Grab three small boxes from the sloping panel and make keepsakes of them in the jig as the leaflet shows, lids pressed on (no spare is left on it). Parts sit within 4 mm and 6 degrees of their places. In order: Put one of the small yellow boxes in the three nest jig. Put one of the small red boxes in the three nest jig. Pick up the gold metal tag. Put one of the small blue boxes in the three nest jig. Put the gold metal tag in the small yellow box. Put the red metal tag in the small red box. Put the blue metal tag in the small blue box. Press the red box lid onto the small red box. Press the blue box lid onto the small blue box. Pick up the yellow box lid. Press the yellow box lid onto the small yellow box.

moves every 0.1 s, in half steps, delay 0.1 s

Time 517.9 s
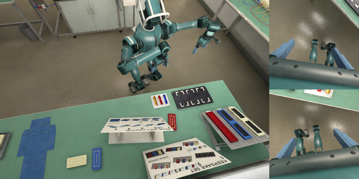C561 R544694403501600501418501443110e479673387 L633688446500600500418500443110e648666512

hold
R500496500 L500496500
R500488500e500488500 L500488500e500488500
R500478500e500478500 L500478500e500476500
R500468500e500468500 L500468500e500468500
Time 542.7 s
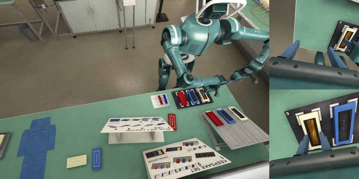C561 R650735369501600500402501479031e578663355 L693710380501600499402500479082e743644435

R400486485500498500500
R393498486
R392502488
R394502489
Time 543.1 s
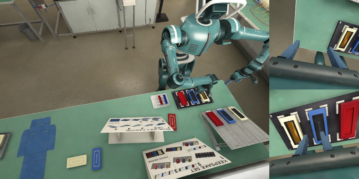C561 R629731366501600500402501478035e558658351 L693710380500600499402500479082e743644435

R395502487e395482511
R395502487502498501500e398480519
R395502487
R396504489
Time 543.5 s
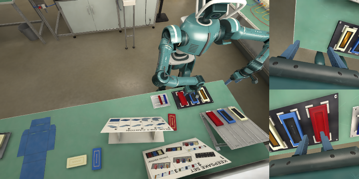C561 R606731363501600500403501477035e534655353 L693710380500600499402500479082e743645435

R398504488
R399504486
R400504485
R399504482500498500500
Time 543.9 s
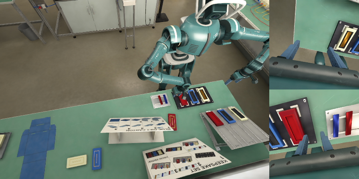C561 R583732361501600500403501477035e512652364 L693710380500600499402500479082e743645435

R396502483e422482573
R401504487
R430520491
R459536493
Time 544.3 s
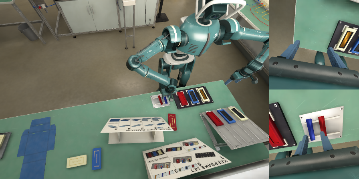C561 R560733357502600500403502476035e495649380 L693710380500600499402500479082e743645435

R482526496
hold
R500500500499500502500
hold
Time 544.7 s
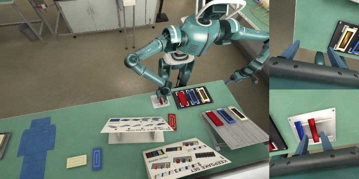C561 R555738357501600501403501476035e492651383 L693710380501600499402500479082e743645435

R501504498
R501516498
R501530498500498500500
R501532498
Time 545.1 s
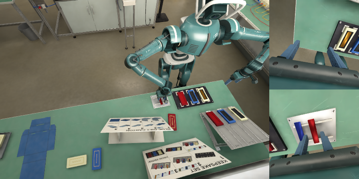C561 R555739356501600500403501476035e493651382 L693710380501600499402500479082e743645435

R499526497
R500514500
hold
R500500500
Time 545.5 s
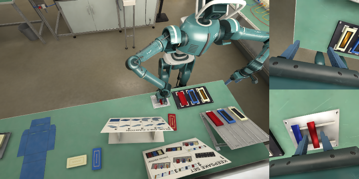C561 R555745356501600501403501475035e495653380 L693710380501600499402500479082e743645435

R499500497500500500473
hold
R500498500
hold
